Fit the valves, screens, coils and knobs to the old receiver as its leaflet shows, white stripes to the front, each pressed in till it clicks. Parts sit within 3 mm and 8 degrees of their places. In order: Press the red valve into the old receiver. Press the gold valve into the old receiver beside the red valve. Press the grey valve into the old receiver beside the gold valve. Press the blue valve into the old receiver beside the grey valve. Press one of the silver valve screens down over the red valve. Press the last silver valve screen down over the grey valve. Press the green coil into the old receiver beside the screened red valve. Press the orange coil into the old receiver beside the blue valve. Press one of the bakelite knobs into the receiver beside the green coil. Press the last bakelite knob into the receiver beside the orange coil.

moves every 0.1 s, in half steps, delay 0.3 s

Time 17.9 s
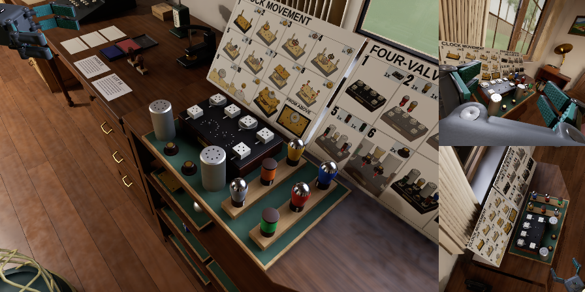C547 R420572396599507487487501401112e401476337

hold
R507502492e489490496
R520506480500498500500e472476489
R537508465499492502500e486472474
R551512451499488504500e530482454
R566518439497484507500e570490434
R575522432496478509500e574488417
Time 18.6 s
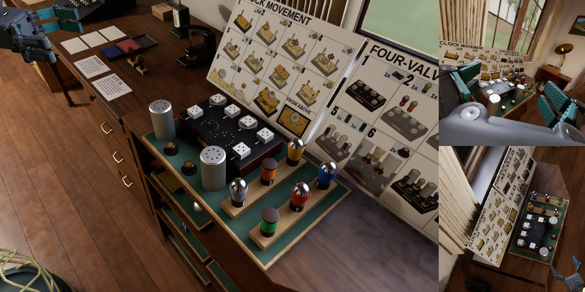C547 R424574392599507490490501401112e398473334

R576520428495474507500
R574518429495472507500
R575520430496470509500
R576522428496470509500
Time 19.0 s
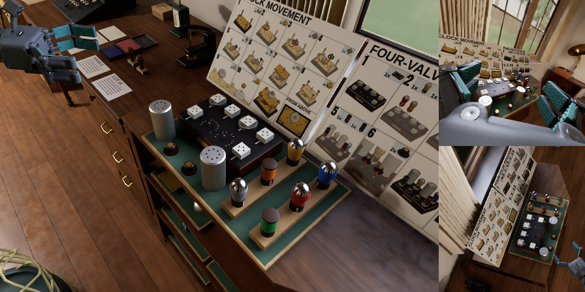C547 R439578378599512505505498400112e412470317

R574520427495472509500e551492376
R574520429495472509500e547496368
R574520429496472509500e546502355
R576520428496472509500e541508345
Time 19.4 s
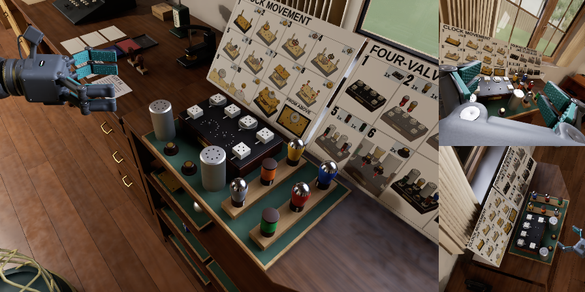C547 R456582363595518526527496404112e425468293

R577520426496472509500e534516335
R574518427495472509500e525524330
R574520429495472509500e516534327
R575520430496472509500e505542327
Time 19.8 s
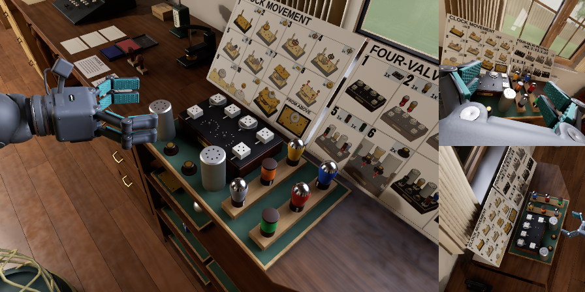C547 R472587348586525545548496412112e434470260

R576520428496470509500e496552328
R576518428495470509500
R572518429495472509500
R568518434496476509500
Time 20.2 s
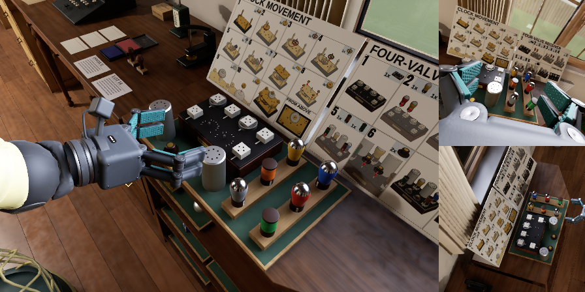C547 R489591333572532562566497425112e436479223

R564518437497478507500e487594371
R562518442495480507500
R556516446496484505500
R544512457499490504500
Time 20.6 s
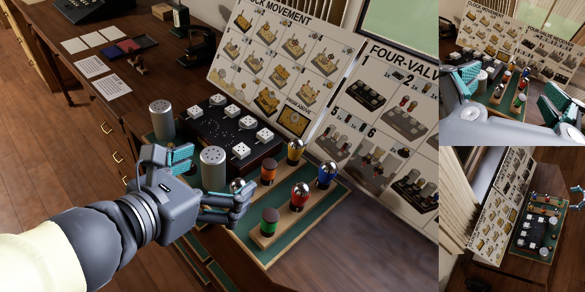C547 R504596318557537573579499439112e433498191

R533508468499494502500
R522504482499496502500
R512502492
R506498496
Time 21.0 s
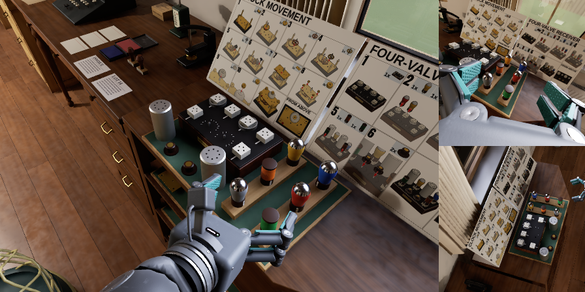C547 R514599307549540577585500447112e431517173

R503498497
hold
hold
hold
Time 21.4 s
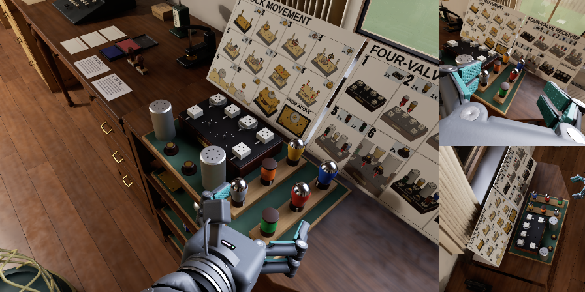C547 R516599306548541578585500447112e431521171

hold
hold
hold
hold
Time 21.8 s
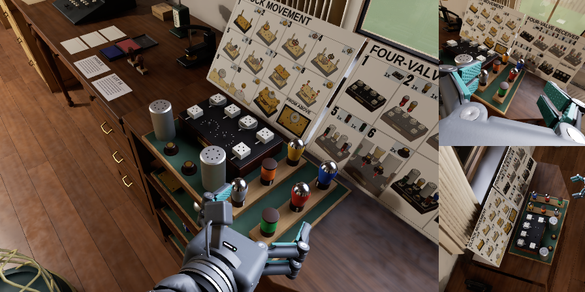C547 R516599306548541578585500447112e431521171

R512504513496498500460
R526508527492496504460
R540512541486494508460
R547514545481492512460
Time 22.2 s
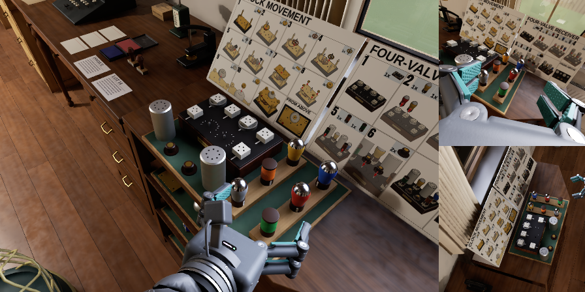C547 R517599307548542578585500448112e432520172

R551518551478492513482
R555524557476490512500
R551532551477490511500e554488589
R536536535482494508500
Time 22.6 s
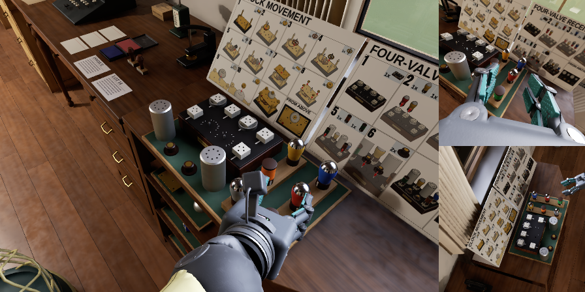C547 R527603316540555574588500452058e442514188

R519532518490496505500
R506524507
R500518500498500499500
R498510499
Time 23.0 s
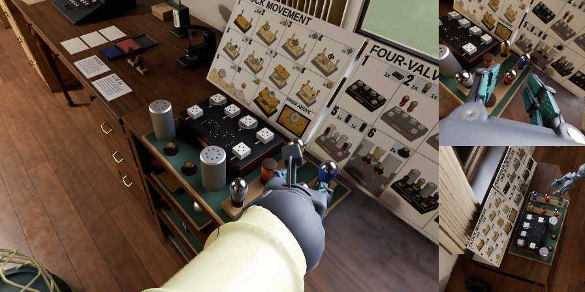C547 R536610324531567568591500458058e452513203

R497504501
hold
hold
hold
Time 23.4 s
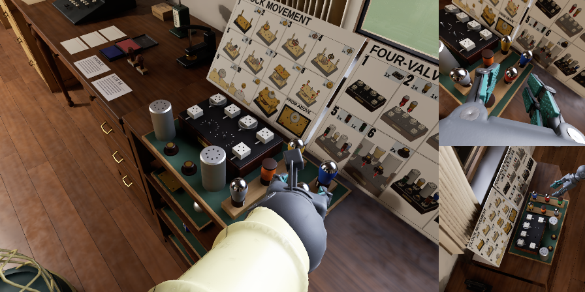C547 R536613325531567567591500458058e453514204

hold
hold
R497498501
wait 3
R505510510
R509520521
R514534531
R517542534
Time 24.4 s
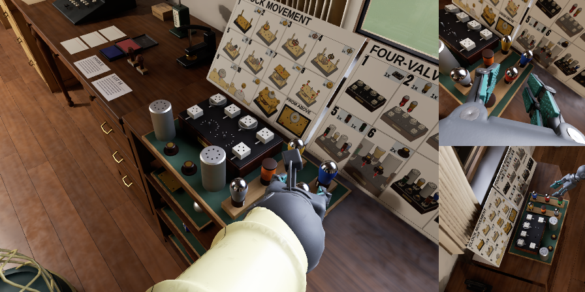C547 R536613325532567567591500458058e454514205

R514542531
R510536525
R506526517
R503518514
